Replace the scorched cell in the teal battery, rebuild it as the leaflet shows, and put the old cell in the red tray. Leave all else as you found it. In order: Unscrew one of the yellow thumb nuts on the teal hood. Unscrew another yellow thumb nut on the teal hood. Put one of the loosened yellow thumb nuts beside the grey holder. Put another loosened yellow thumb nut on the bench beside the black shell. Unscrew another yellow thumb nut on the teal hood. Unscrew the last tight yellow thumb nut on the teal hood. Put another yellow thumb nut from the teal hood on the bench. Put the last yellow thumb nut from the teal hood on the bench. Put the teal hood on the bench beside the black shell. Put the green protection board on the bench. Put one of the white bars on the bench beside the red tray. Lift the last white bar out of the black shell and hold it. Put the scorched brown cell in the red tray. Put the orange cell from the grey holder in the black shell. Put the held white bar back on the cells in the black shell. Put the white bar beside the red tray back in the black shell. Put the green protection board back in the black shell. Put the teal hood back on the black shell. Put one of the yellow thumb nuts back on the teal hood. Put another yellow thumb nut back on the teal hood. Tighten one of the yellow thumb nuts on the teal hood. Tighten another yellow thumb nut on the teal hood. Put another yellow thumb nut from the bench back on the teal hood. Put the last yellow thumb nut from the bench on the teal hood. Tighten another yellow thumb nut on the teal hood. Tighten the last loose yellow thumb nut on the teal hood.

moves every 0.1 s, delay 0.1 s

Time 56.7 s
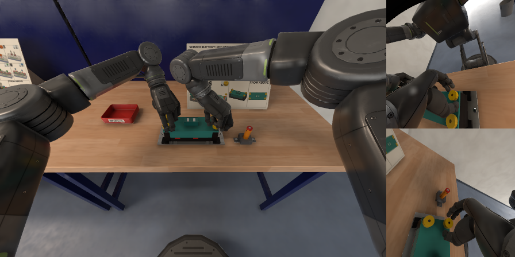C545 R523580334501600500592499460034t515523624i524571625m506572625r490540566l479539560e556515296 L476582335500600499450501587034t516478624i524429626m506429625r490459566l479461560e420540300 E500536

hold
hold
R501499499
L500499499
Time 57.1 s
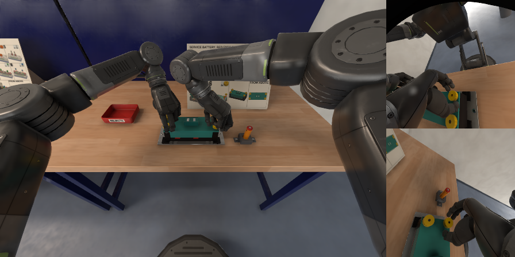C545 R523580334501600500592499460034t515523624i524571625m506572625r490540566l479539560e556515296 L476582335499600499450501587034t516478624i524429626m506429625r490459566l479461560e420540300 E500536

R501498498
R502498499
hold
hold
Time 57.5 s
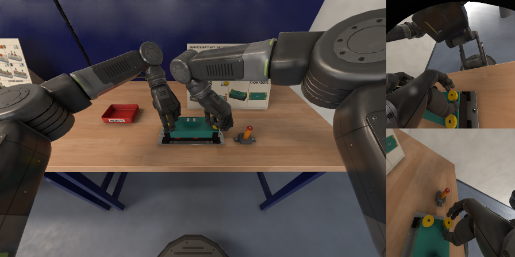C545 R523579334501600500592499461034t515523624i524571625m506572625r490540566l479539560e556515296 L476582335499600499450500587034t516478624i524429626m506429625r490459566l479461560e420540300 E500536

hold
Rt500504500i500497500m500497500 Lt499497500i500504500m500503500
R501500499t500505500i500496500m500495500 Lt499496500i500506500m500505500
Rt500505500i500496500m500495500 Lt500496500i500506500m500505500
R501499499t500505500i500496500m500495500 Lt500496500i500506500m500505500
R501498499t500504500i500496500m500495500 L501499499t500496500i500506500m500505500
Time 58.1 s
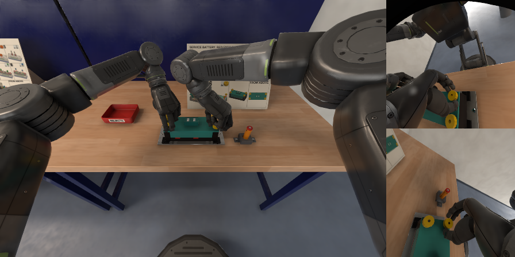C545 R523580334501600500592499461026t515527624i524568625m506567625r490540566l479539560e557515296 L476582335499600499450500587026t515474624i524434626m506433625r490459566l479461560e420540300 E500536

Rt501500500i500496500m500495500 Lt500496500i500506500m500505500
Rt500499500i500496500m500495500 Lt500501500m500505500
R501499499500496500500t501505499i500499500m500499499 L501500499500496500500t500496499i499503499m500502499
R501499499500477500500t501514497i499496499m500496498r500500498l500501498e503490495 L501500499501477500500t501487496i499506497m500505497r500500498l500500498
